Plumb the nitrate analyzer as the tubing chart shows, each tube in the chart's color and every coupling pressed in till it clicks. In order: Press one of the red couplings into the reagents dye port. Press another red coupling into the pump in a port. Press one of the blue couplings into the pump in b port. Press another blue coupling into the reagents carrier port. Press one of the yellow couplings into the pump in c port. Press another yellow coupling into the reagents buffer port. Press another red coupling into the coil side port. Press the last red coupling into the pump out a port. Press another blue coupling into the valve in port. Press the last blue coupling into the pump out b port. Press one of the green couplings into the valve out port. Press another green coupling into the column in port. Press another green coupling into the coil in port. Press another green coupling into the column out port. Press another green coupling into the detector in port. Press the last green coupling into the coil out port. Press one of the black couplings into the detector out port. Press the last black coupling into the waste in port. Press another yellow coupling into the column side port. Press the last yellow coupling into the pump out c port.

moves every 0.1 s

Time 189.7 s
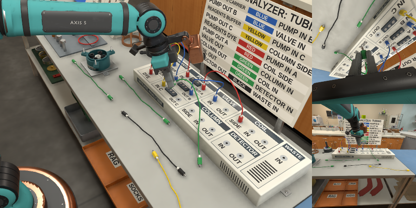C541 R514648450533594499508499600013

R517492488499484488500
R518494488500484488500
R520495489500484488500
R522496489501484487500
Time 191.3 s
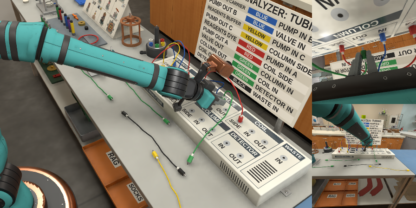C541 R558666449576556533460500592013

R516512506
R508510505
R503506503
hold
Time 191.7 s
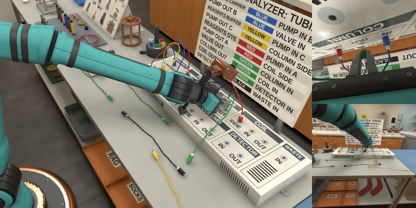C541 R561670451577555533460500592013

hold
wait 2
R499499500
R499500499
R500502499
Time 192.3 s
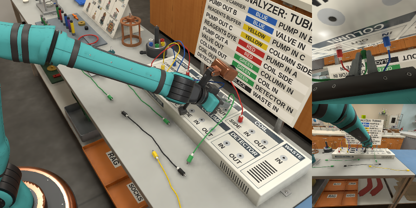C541 R562670451577555533460500592013

R500505499
R499506500
R499505500
R498504500
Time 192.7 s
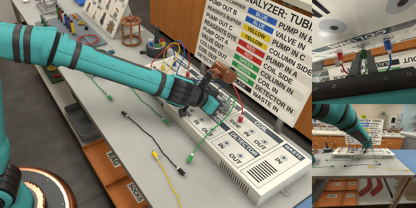C541 R562672451577555534460500592013

R499505500
R499505500
R499506500
R499507500
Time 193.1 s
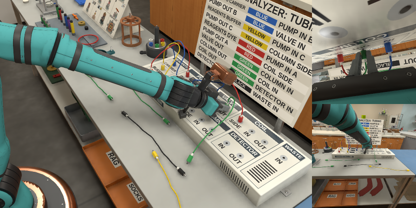C541 R562674451577554534460500592013

R499508500
R499507500
R499506500
hold
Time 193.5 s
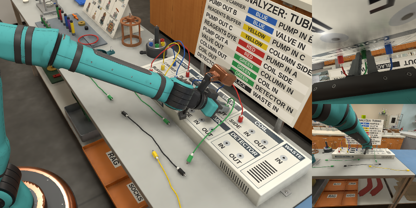C541 R562674451577553534460500592013

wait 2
R499505499
R499504499
R499502499
R499501500
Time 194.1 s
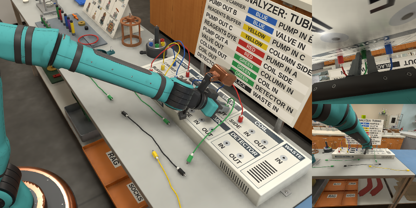C541 R562674451577554534460500591013

R499500500
hold
R499500499
hold
hold
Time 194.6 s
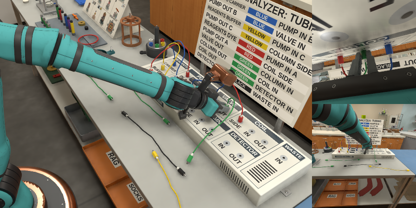C541 R562674451577554534460500591013

R499500499500500500514
R499500499500500500506
hold
hold
hold
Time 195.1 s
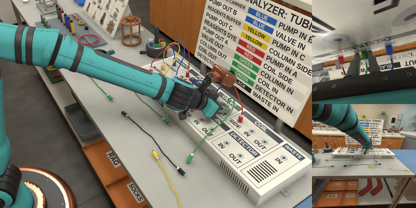C541 R562675450577554534460500591019

hold
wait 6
R495495499
R490492497500500500506
R482487493
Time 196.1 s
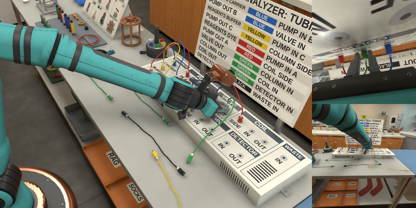C541 R561674450577554534460500591023

R475484490
R467481487498499503500
R461479485497498507500
R457481483495497511500
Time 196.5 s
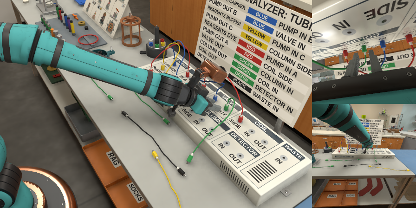C541 R550668446574558534458500591025

R454484480493497515500
R452490476491496517500
R450496471490496518500
R451503469490496518500
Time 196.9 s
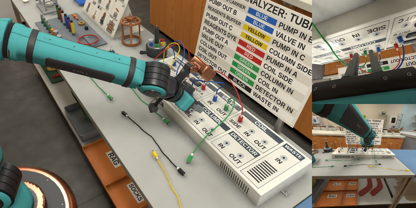C541 R533664437560574531454501589025

R454507468491496517500
R458510468491495517500
R462512470491495516500
R467513474491496515500
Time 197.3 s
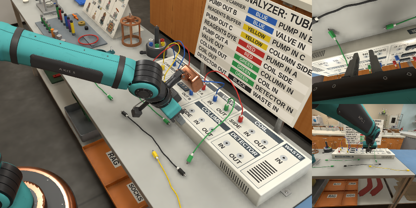C541 R518667426542587524449501586025

R471513479493497512500
R478511485495497509500
R484508489496498506500
hold
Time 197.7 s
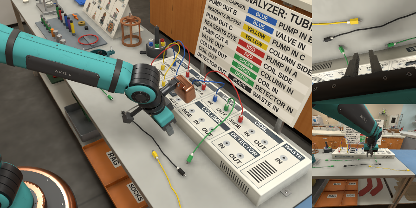C541 R509671419531593519446500584025

R496501498499500502500
hold
hold
hold
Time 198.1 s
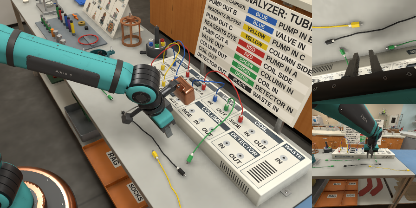C541 R509672419529594518446500584025

R500499499499498500503
R502500497499497501500
R505500494499495501495
R508499491499493502500
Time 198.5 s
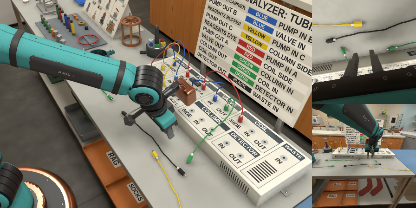C541 R510672417527595519442500582028

R511499488498491502500
R513501485497489503505
R516502484497488503500
R518503484497487503500
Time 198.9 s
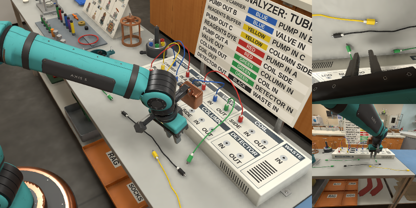C541 R516673412521596519431501573023

R520505484497488503500
R520508483497489503500
R520512485498492502500
R519516489
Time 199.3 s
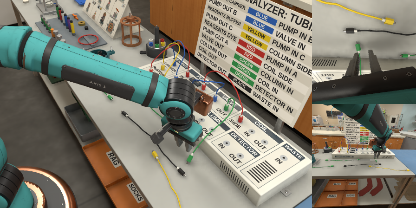C541 R523677406515597518423500563023

R516520494
R511522498
R506521500499500500500
R503518501
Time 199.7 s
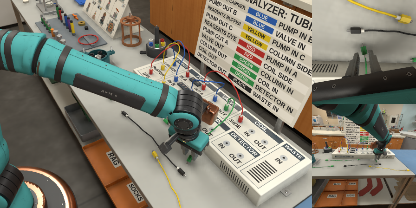C541 R528685405515597518422500563023

R501513501
R499507502
R498503501
R498500501
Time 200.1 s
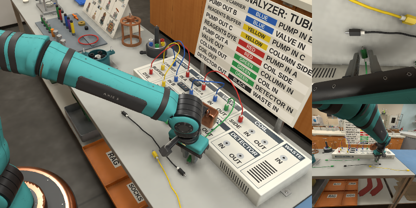C541 R528688406515597517422500563023

hold
hold
R499498500500500500476
R499499501
hold
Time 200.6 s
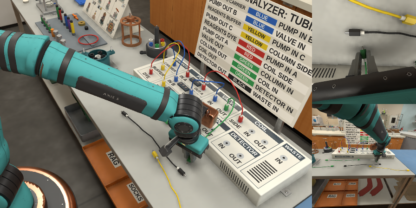C541 R528688406515597517422500563013

hold
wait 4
R498495500501501499500
R497490500501502499500
R496481500502504498500
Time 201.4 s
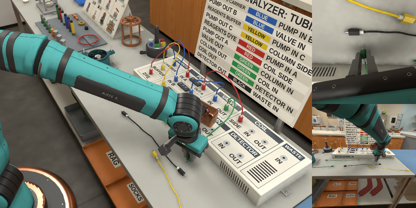C541 R527687406516597518423500564013

R496475500502507498500
R496470501503510497500
R496468503504513496500
R496470505504515495500
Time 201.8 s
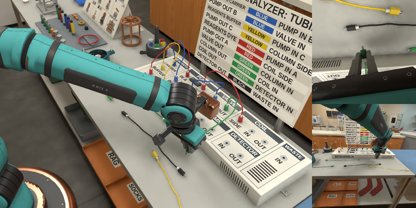C541 R526676406522596520433500574013

R496474507505516494500
R497480510504517494500
R499482511504517493500
R500484513504517493500
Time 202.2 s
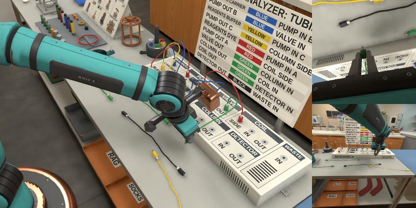C541 R526669410533593519450501587013

R500484513504516492500
R500486515503516492500
R500487516503516491500
R500489518503516491500
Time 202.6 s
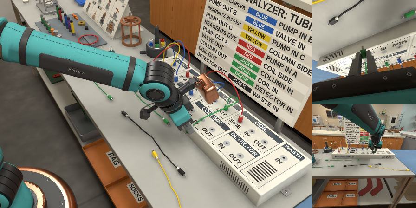C541 R526665416546588514469501595013

R501492517503515490500
R503493518502515489500
R505495518502515489500
R508496519502514488500
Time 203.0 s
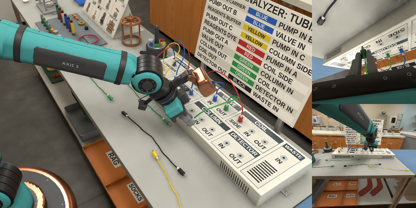C541 R528663422559581506488501599013

R510497519501514487500
R512498519500513486500
R514498520500512486500
R514498521500511486500
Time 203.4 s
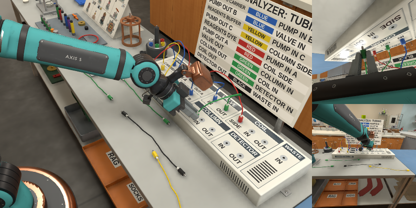C541 R533663429572570496505501600013

R513499520500509486500
R511500517499507485500
R510502514499505486500
R508504513499503486500
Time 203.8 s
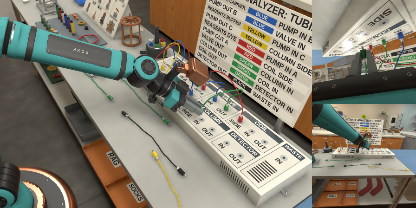C541 R538664435582556489514500599013

R507507511499501488500
R504510509499500491500
R502511504499500495500
R499509501
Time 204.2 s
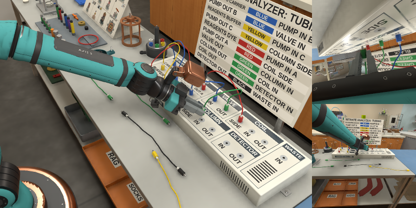C541 R539668438587548487514500599013

R498505500500500499500
hold
hold
hold
R500500500500500498500
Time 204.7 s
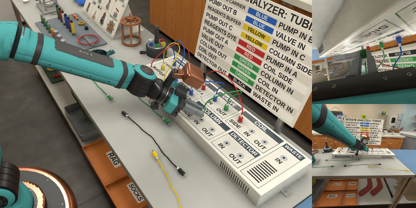C541 R539669438587547488514500599013

R500501499499500496500
R500504500
R499507500
R499507500
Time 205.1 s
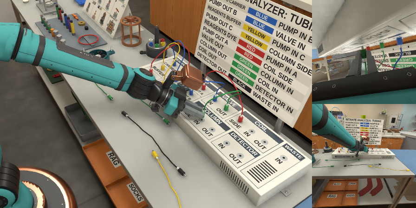C541 R539671438589544487514501599013

R499505500
R499503500
R499504500
R499505500
